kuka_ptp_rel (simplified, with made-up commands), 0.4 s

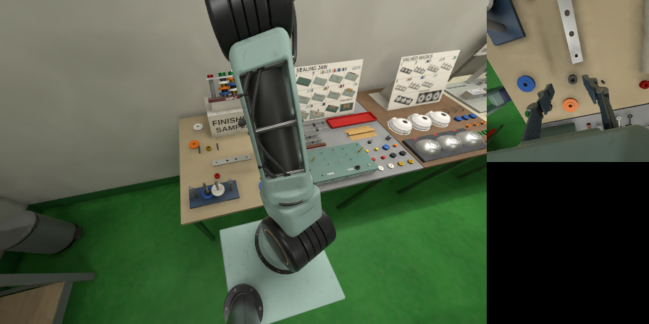R joints -19 32 -33 120 29 37 56, 433 -63 98, -2 0 -100, 100 0 -2, 70. Torso joints 380. Base. Camera -11 119 704, 54 -13 -83, -23 -97 0

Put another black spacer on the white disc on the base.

PTP_REL {A1 3.75, A2 3.51, A3 2.10, A4 -1.96, A5 2.16, A6 -1.38, A7 -3.21}
